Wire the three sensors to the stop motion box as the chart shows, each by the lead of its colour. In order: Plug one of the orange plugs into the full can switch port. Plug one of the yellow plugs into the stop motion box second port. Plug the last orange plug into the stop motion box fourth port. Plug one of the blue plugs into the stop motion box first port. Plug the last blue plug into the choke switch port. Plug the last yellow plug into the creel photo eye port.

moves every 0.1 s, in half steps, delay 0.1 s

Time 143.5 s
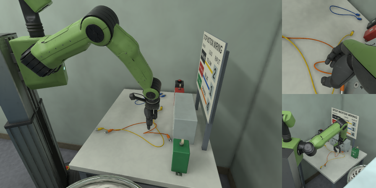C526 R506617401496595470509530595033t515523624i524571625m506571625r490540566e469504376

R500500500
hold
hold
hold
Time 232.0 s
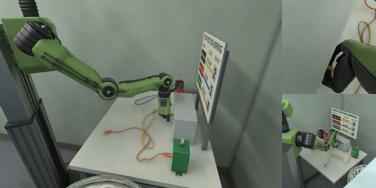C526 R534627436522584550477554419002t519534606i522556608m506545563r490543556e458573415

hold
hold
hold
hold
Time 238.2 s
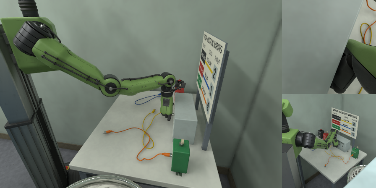C526 R537626435521584550477554419001t515535606i518557608m506545563r490543556e461569416

hold
hold
R504498502
R502498502
R500500502
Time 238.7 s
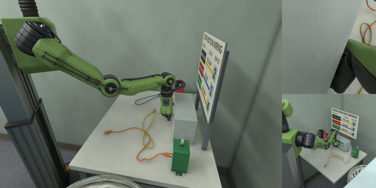C526 R537626435522584550477554419002t515535606i518557608m506545563r490543556e461570416

R498500502
Rt503510496i503487492
R496500502
hold
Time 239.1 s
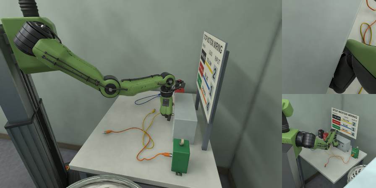C526 R536626435522584550478554419002t516534606i518557608m506545563r490543556e460570416

hold
hold
hold
hold
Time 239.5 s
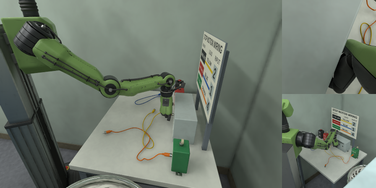C526 R536626436522584550478554419002t516534606i518557608m506545563r490543556e460570416

R496500502
hold
hold
Rt501510495i503487491
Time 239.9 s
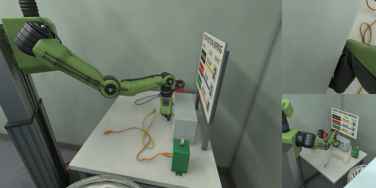C526 R536626436522584550478554419002t516534606i518557608m506545563r490543556e460571416

hold
hold
R498498500
hold
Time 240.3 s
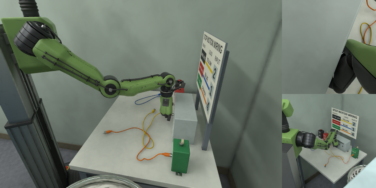C526 R536626436522584550477554419002t516534606i518557608m506545563r490543556e460570416

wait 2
Rt501509496i503487492
Rt500505499i501493497
Rt500499500i500499500
R498500502t500498500i500501500
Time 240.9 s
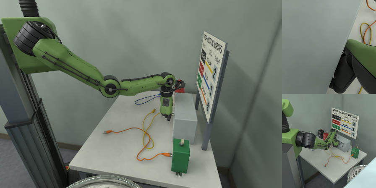C526 R536626436522584550477554419002t515534606i518557608m506545563r490543556e460570416

Rt500497500i500502499
Rt500496499i500503499
Rt500492501i499509499m500499503r500499503
Rt501495500i499510499m500498507r500499505
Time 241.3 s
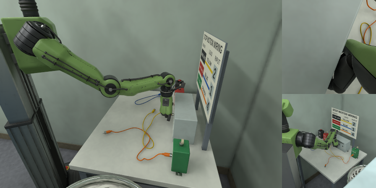C526 R536626436522584550478554419008t515530606i518561608m506545563r490543556e460570416

Ri499506500m500498507r500499505
Rm500499507r500499506
Rt501500500m500500505r500499505
R498496498i500499500r500499504
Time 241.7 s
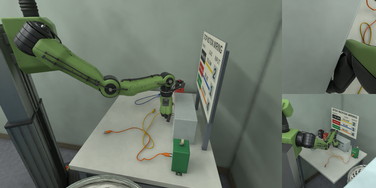C526 R536626436522584550477554419015t516525606i517569607m506543572r490541563e460570416

R495492494
R493488493
R491484493498500500500
R489482493
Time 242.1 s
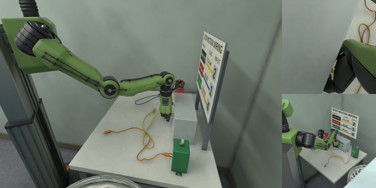C526 R535624435522584550477554419015t517525606i517568607m506543574r490540566e459572415

R487482491m500500501
R483480491498500500500
R479480492
R477482494498500500500
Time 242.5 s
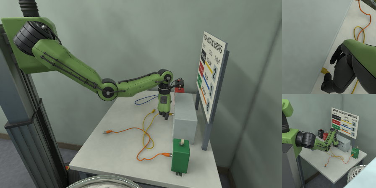C526 R532620433522585549477553418015t517525606i517568607m506543574r490540566e457575413

R482486496
R486492497
hold
hold
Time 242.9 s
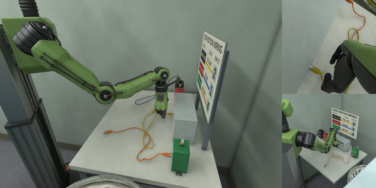C526 R529618432522585548478552418015t517525606i517568607m506543575r490540566e455577412

hold
R500498500500498502500
R496494498500492502500t500502500i500498500m500500499
R492492497500486500500t501504499i501496499m500500497r500500497
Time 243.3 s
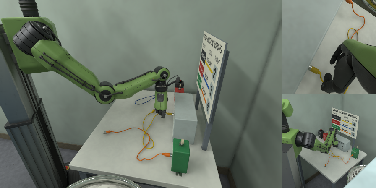C526 R528617432520585548479552417014t517526606i517568607m506543574r490540566e455577412

R486488497500480498500t500501500i500500501m499500500r500500501
R482486498500474496500i500501501m500500501r500500501
R478484496499470492500t500498501
R476484496499466490500
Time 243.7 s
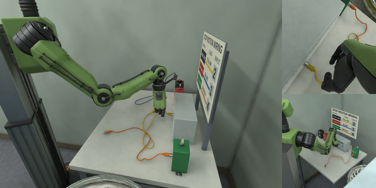C526 R524615431514585550496551414013t517527606i517567608m506543574r490540566e451580409

R474480496497466486500
R470476497497466484500
R461474495496468482500
R455474496496470478500
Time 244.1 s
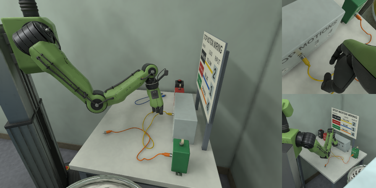C526 R518610430511585551523548415014t517526607i517567608m506543574r490540566e443586405

R453478494498472476500
R457484494497476472500
R468490497501482470500
R476496498505486465500
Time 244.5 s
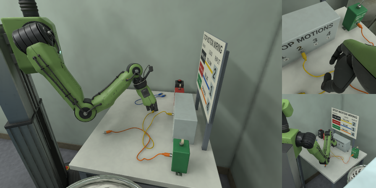C526 R509606428519583553546540421014t517526607i517567608m506543574r490540566e431593397

R478496498507488465500
R476494496507488465500
R476492496505486465500
R475492494503484466500
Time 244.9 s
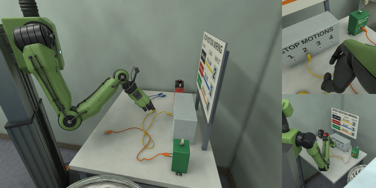C526 R505605428534574558562529427014t517526607i517567608m506543574r490540566e416597387

R473494492501480468500
R473494492499478468500
R473494492497478470500
R473494492495476472500
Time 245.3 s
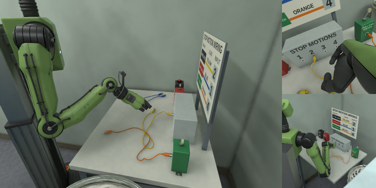C526 R500603426541566563577512438014t517526607i517567608m506543574r490540566e403595374

R473494490494474474500
R473494488492472475500
R475492488490472477500
R477492488488470479500
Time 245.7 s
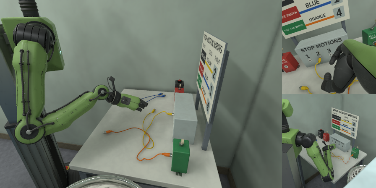C526 R495601424539563567589494454014t517526607i517567608m506543574r490540566e395587359

R479492488486470483500
R479492490485470485500
R481492492485470485500
R481494494483468487500
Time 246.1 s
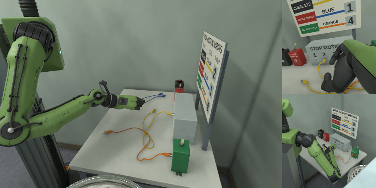C526 R490600422532566568595479477014t517526607i517567608m506543574r490540566e397575344

R481494494481468488500
R484492495481470490500
R484494495481470492500
R484496497479470492500
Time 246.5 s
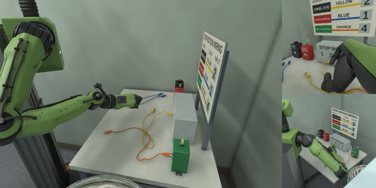C526 R486599420522573565595470502014t517526607i517567608m506543574r490540566e403560333

R484496497479470492500
R484496497479470492500
R486496497477470492500
R486496499477470494500
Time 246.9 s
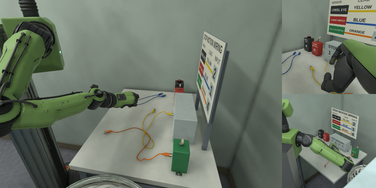C526 R482598419513582556590467528014t517526607i517567608m506543574r490540566e412546327

R486498499479468494500
R486500499479470494500
R486500499479470492500
R486500501479468494500
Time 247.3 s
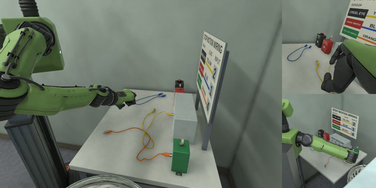C526 R479598418506589545580468552014t517526607i517567608m506543574r490540566e422532326

R488500499479468494500
R490500499479468494500
R490500499481468494500
R488500501483468493500
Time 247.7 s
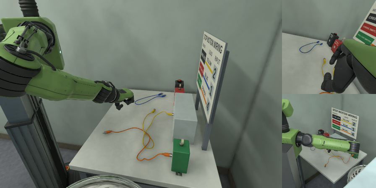C526 R476599418502595532563474573014t517526607i517567608m506543574r490540566e432519328

R486500501484466495500
R486502499486466497500
R484502499488464499500
R482502500488464501500
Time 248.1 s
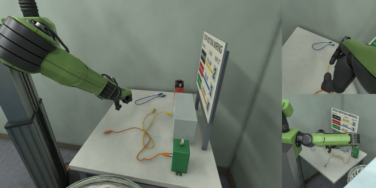C526 R473599417497597522542481589014t517526607i517567608m506543574r490540566e441509334

R482502498488464501500
R480504496490464503500
R480502496490464503500
R480502496490464501500
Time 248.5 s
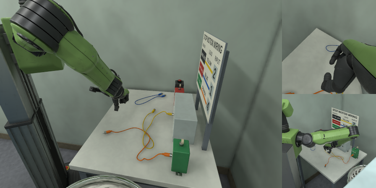C526 R469600416491599513517489598014t517526607i517567608m506543574r490540566e450500342

R480502496490464501500
R480502496492464501500
R480502496492462501500
R480504496490462501500
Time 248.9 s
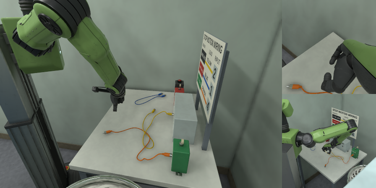C526 R464601415489599504490495599014t517526607i517567608m506543574r490540566e457494351

R478508496490464501500
R478510496492464501500
R477510494494464501500
R477510494496464500500
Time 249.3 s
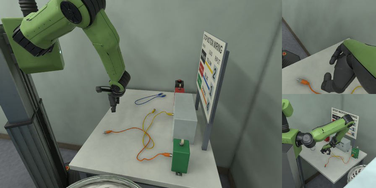C526 R460602413489599495464501593014t517526607i517567608m506543574r490540566e464490362

R480510496496466500500
R484510497496470500500
R488508497498476500500
R492506497498482500500
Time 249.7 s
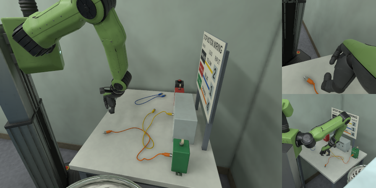C526 R456605413490599491444502583014t517526607i517567608m506543574r490540566e469489371

R494504499
R498502498500498500500
hold
R500500500
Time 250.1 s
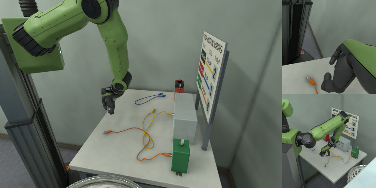C526 R456605412491599490441502581014t517526607i517567608m506543574r490540566e470489373

R498500500500502500500
R496508498500512500500
R493516495498522502500
R491520489498528504500
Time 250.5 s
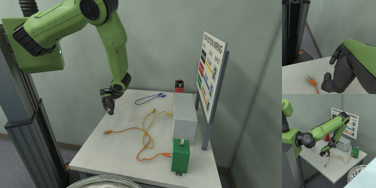C526 R455607412489599490448503585014t517526607i517567608m506543574r490540566e469491369

R491518489498528502500
R493512495498518500500
hold
R498500502
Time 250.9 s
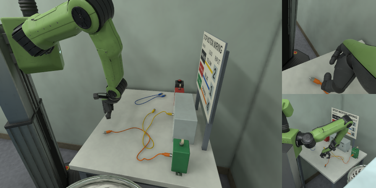C526 R453610410487599491460503591014t517526607i517567608m506543574r490540566e467494364

hold
R500500500
R500508500e500510498
R500522500e500524498
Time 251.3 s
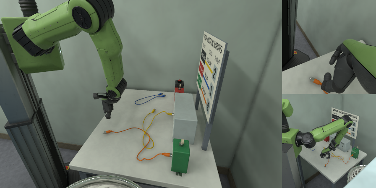C526 R453610410487599491460503591014t517526607i517567608m506543574r490540566e467495364

R500538502e500538500
R502550502e500546500
R500556502e500550498
R500556502e500550498
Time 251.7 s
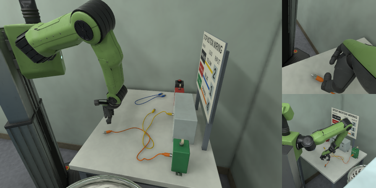C526 R453620410487599491460504591014t517526607i517567608m506543574r490540566e467504364

R500552504e500548498
R502548504e500546500
R503548506e500546500
R502550504e500546500
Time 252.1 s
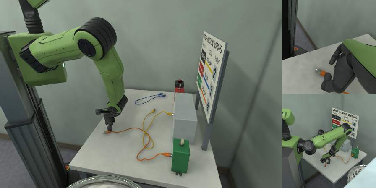C526 R453630410488599491460504591014t517526607i517567608m506543574r490540566e467514364

R500544504e500544500
R500530504e498534500
hold
hold
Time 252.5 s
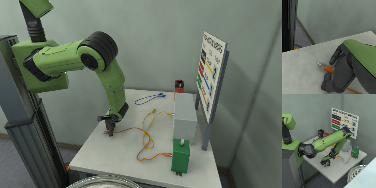C526 R453636410487599491460503591014t517526607i517567608m506543574r490540566e467521364

hold
hold
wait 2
R500502500
R500504500
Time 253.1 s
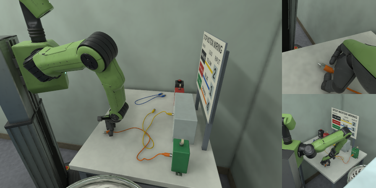C526 R453636410487599491460503591014t517526607i517567608m506543574r490540566e467521364

R500506502
R500506502
R500506500
hold
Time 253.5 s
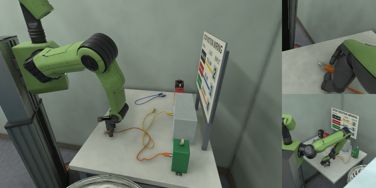C526 R453637410487599491459503591014t517526607i517567608m506543574r490540566e467522364

hold
hold
Rt500505500i500495500
hold
Ri500495500
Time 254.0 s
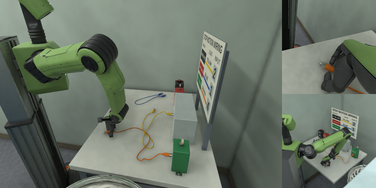C526 R453638410487599491459503591010t517529607i517565608m507543574r490540566e467522364

Rt500502500i501494500
hold
Rt500502500i501494500
Ri500499500
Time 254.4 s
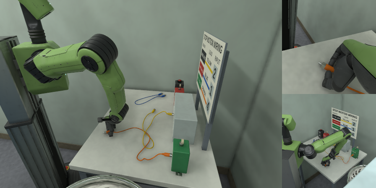C526 R453638410487599491459503591004t517532607i518558609m507543574r490540566e467522364

Rt500501498i500497498
Rt501504497i501495496m500500497r500500497
Rt501507496i501493495
Rt501506497m500500497r500500497
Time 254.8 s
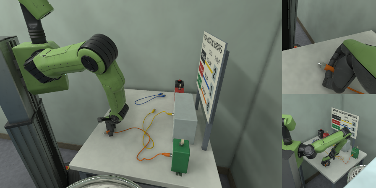C526 R453638410487599491459503591002t518533606i519557607m507543572r490540564e467522364

Rt501506498i502492497m500500497r500500497
Rm500500497
Rt500506497m500500497r500500497
hold
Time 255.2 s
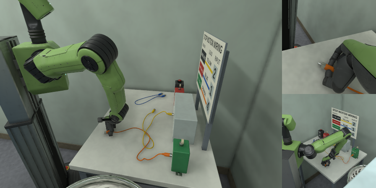C526 R453638410487599491459503591001t518534606i520557608m507543569r490540561e467522364

Rm500500497r500501497
hold
Rt501506497i500492495m500500497r500501498
hold
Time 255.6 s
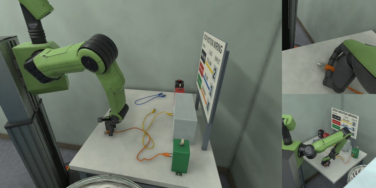C526 R453638410487599491459503591001t517534606i520557608m507543565r490541557e467522364

R500498502
R500488502m500501499r500501499e500488500
R500472500e500474498
R498458500e500460498
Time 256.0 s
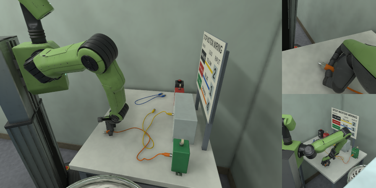C526 R454636410487599491460503591002t518534606i518557608m507544563r490542556e467520364

R498446498e500452500
R498442498e498450500
R500444498500500500500e500452500
R500448496e500454500
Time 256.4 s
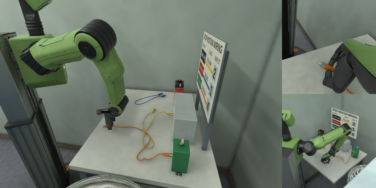C526 R453625411486599492459502591002t518534606i518557608m507544563r490543556e467509364

R500450496e500454500
R498450496e500454500
R498450496e500454500
R498452496e500456500
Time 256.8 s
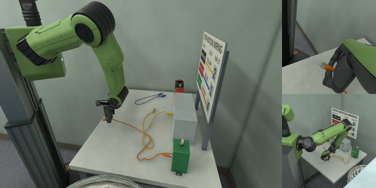C526 R454615411486599492459502591002t518534606i518557608m507544563r490543556e467499364

R498454496e500456500
R498462496e500460498
R498476496
hold
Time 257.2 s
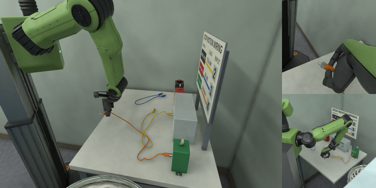C526 R453606410486599491459503591002t518534606i518557608m507544563r490543556e467491364

hold
hold
hold
R500498502
